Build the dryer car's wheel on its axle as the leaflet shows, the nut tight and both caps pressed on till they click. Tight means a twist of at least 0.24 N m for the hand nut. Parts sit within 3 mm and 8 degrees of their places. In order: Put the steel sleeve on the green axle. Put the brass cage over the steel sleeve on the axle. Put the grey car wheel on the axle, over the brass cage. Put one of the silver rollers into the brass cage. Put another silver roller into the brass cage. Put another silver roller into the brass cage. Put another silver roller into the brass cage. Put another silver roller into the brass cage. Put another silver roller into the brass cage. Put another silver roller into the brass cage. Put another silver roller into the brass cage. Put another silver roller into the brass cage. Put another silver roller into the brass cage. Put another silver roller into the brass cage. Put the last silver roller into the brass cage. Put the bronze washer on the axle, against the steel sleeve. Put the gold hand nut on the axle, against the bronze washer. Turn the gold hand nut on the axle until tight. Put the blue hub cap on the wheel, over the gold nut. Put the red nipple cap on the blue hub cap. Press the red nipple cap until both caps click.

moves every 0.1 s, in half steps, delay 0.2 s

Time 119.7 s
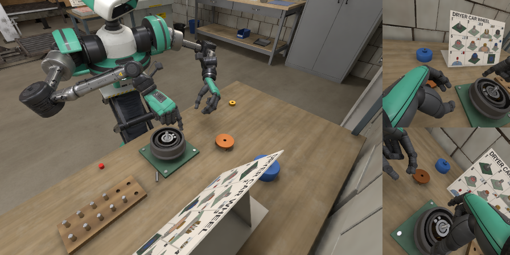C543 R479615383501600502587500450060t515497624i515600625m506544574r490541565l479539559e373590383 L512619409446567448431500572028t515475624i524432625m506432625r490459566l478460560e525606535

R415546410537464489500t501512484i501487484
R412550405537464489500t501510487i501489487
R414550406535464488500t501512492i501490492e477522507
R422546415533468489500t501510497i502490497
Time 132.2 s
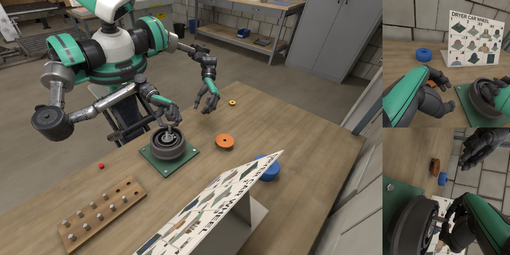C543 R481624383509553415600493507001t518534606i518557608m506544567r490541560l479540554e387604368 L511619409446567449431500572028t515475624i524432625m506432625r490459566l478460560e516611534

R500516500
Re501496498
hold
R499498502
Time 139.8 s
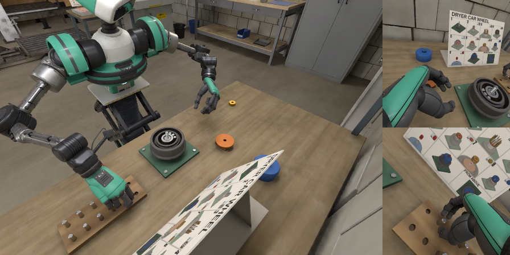C543 R447641322501600500586500448025t515528624i524567625m506568625r490540565l479539559e351605371 L511619409446567449431500572028t515475624i524432625m506432625r490459566l478460560e516611534

R503498505t500503501i500496501m500494500
Rt500502500i500496500m500495500
Rt500503500i500495500m500495500
Rt500504500i500494500m500495500
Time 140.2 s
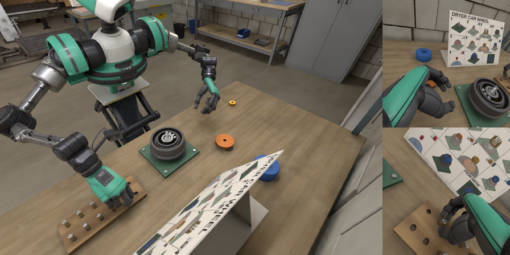C543 R448641323501600500586500448018t515530624i524564626m506562625r490540566l479539560e351605371 L511619409446567449431500572028t515475624i524432625m506432625r490459566l478460560e516611534

Ri500495500m500495500
Rt500503500i500495500m500495500
Rt500504500i500494500m500495500
Rt500504500i500494500m500495500
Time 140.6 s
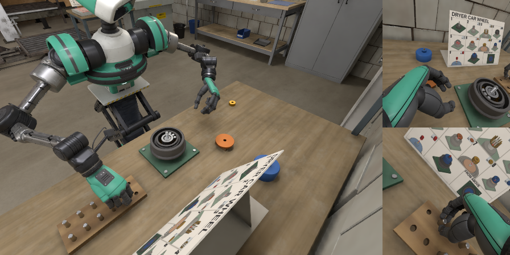C543 R447641323501600500586500448009t515533624i524558626m506557625r490540566l479539560e351605371 L511619409446567449431500572028t515475624i524432625m506432625r490459566l478460560e516611534

R499490502t500501499i500498499m500499499
R497474501t500506498i499497498m500498498r500500499l500500499
R499448504t501513496i498496498m500496497r500500497l500500497
R502422507t502515495i498494497m499494497l501500497
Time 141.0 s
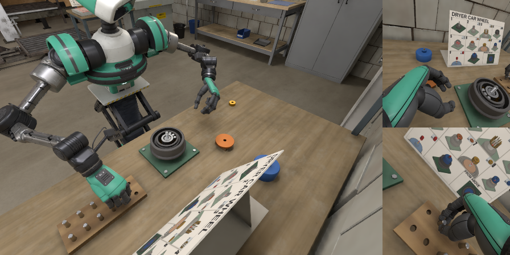C543 R447640323501600500586500448006t515533625i524554626m506554626r490540566l479539560e351605371 L511619409446567449431500572028t515475624i524432625m506432625r490459566l478460560e516611534

R512414527500496500500r500500497
R526422558499488502500i498492497m499493497r500500497l501501497
R541440590499480502500t501512496e522488490
R553456613500476500500i498491497r500500497
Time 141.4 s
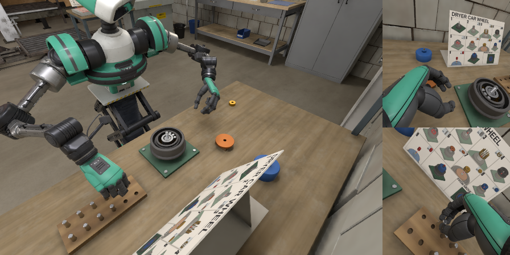C543 R449625326501600500587499450002t515537624i524555625m505554625r490540563l479539557e353602369 L511619409446567449431500572028t515475624i524432625m506432625r490459566l478460560e516611534

R558464623502476501500r500500497l500500498
R556462622502476501500
R556460622502474501500
R557464625500474500500r500501498l500501498
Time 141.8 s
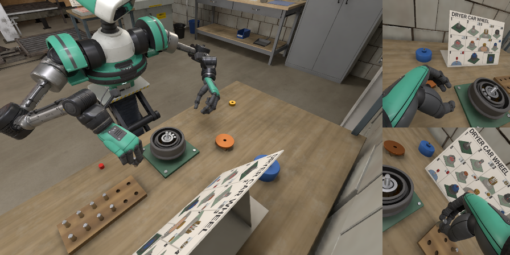C543 R461615352500600500594500466002t515537624i524555626m505553625r490540559l479540553e361602367 L511619409446567449431500572028t515475624i524432625m506432625r490459566l478460560e516611534

R560468624500474500500
R560474617500476500500
R548496595502480501500r499501499l500501499
R531532562502488501500
